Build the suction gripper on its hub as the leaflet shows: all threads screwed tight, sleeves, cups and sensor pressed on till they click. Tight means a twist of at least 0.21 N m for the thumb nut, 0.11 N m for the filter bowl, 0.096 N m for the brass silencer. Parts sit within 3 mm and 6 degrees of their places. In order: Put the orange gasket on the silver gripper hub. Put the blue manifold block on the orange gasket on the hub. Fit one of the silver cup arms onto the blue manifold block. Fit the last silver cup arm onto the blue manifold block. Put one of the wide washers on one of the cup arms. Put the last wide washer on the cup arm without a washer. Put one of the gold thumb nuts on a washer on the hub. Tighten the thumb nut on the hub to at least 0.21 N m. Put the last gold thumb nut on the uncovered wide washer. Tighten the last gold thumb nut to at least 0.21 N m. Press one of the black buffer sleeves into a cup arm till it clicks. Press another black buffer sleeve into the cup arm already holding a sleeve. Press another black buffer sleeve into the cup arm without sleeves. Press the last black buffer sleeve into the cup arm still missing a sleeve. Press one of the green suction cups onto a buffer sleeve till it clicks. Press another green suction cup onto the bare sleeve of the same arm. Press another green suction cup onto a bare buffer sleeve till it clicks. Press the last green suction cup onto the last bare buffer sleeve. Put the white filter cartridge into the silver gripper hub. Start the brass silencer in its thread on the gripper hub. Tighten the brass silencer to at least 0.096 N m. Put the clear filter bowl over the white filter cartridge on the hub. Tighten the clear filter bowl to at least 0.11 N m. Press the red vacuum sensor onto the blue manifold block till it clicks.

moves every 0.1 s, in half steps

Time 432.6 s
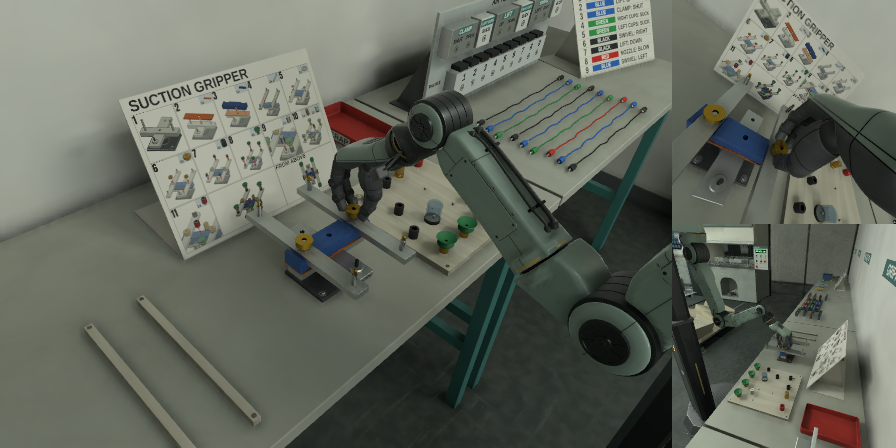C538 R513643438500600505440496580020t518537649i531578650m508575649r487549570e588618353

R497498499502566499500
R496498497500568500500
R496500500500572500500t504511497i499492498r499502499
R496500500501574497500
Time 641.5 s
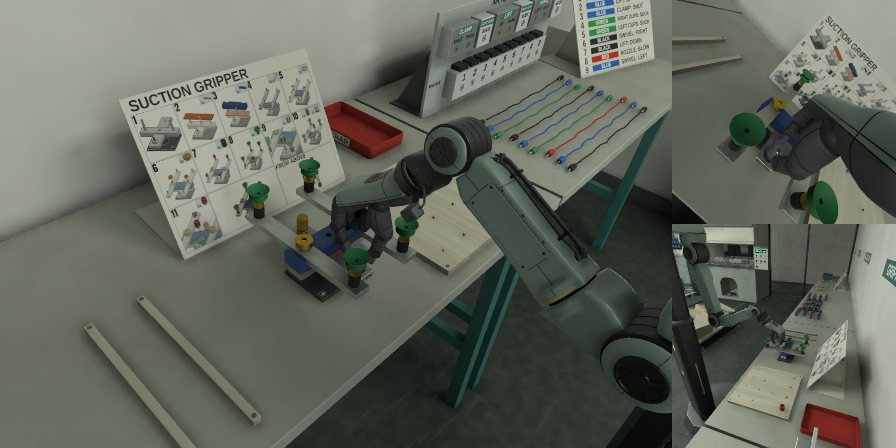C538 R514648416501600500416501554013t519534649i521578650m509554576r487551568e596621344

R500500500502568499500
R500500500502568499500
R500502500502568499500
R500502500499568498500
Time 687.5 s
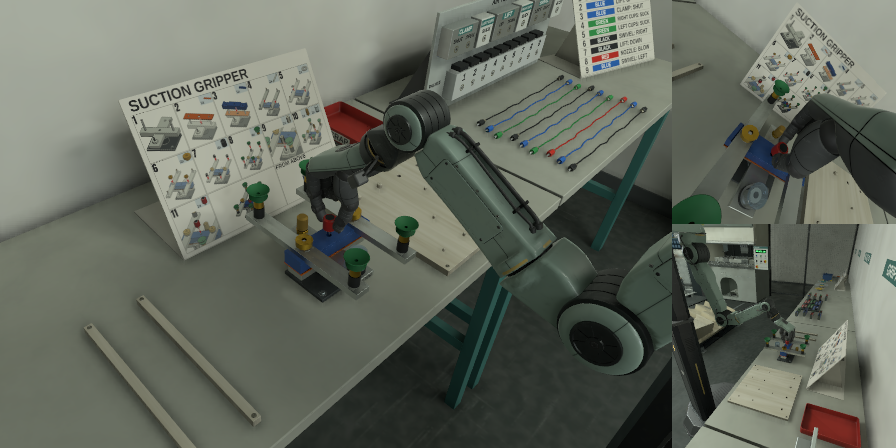C538 R502642427499600501428498569008t519537649i521574650m508554576r486551567e585617354

hold
R500504500
R500506500
R500506500
R502506499
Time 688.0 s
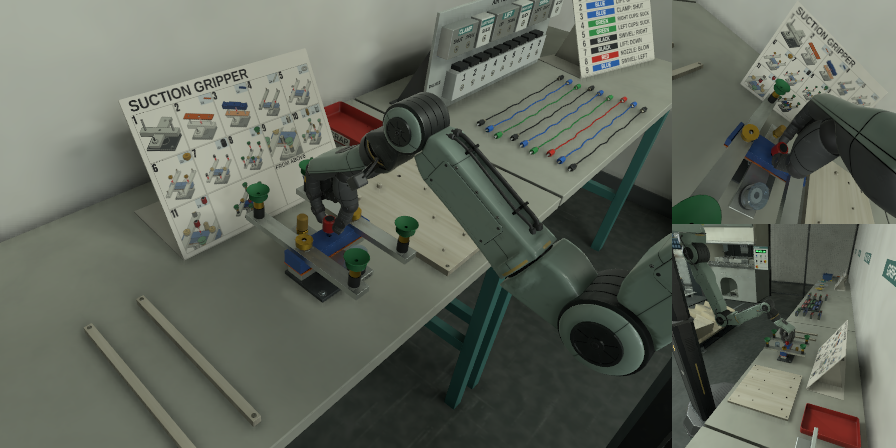C538 R502643428499600501428498569008t519537649i521574650m508554576r486551567e585617353

R502506499
R500504500
R500506500
R500508500
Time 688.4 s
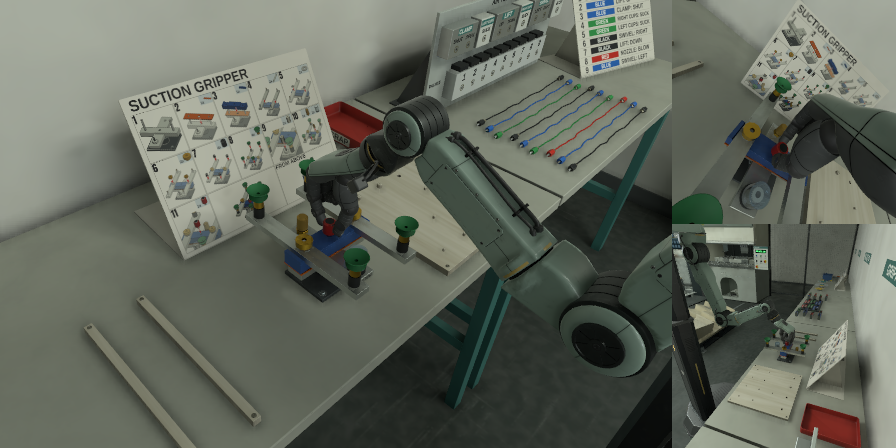C538 R502644428499600501428498569008t519537649i521574650m508554576r486551567e585618353

R500506500
hold
hold
R500508500t503519495i503481494
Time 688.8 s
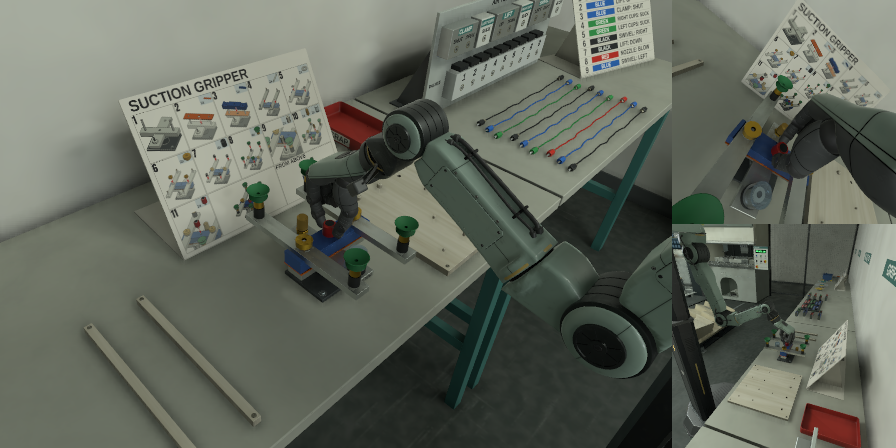C538 R502645428499600501428498569008t520537649i521574650m508554576r486551567e586618353

R500516500t504527491i504474490
R502522499t505528490i505473489
R500528500
R500528500t504528490
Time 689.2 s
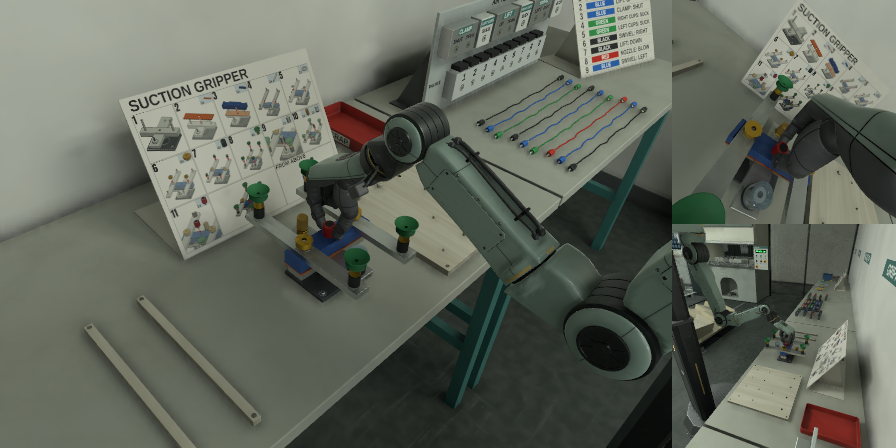C538 R502646428498600502428497569008t520537648i522573650m508554576r486551567e586618352

hold
R499518498
R499510498
R499504498
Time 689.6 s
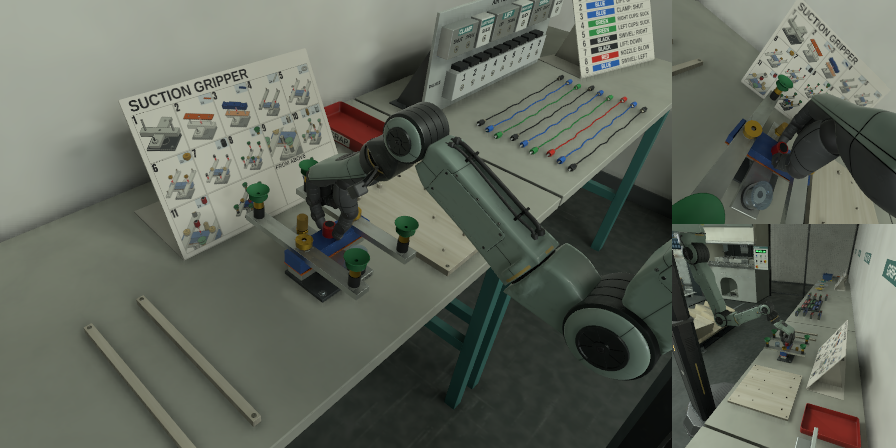C538 R502646428499600502428498570008t520537648i522573650m508554576r486551567e586618353

R500498500
hold
R499498498
hold
hold
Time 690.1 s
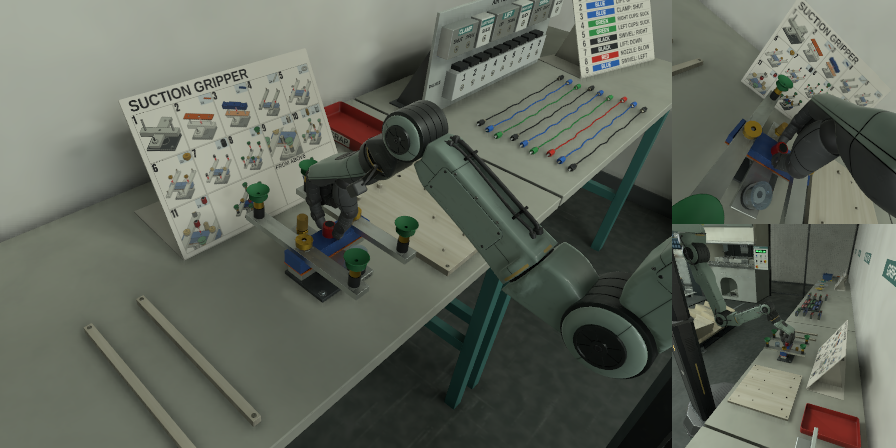C538 R502645428499600501428498570008t520537649i522573650m508554576r486551567e586618353

Rt501515496i501486496
R500498500500498500500t500501500i500500501
Rt500499500i500501500
R500498500500498500500
Rt500500499i500500499
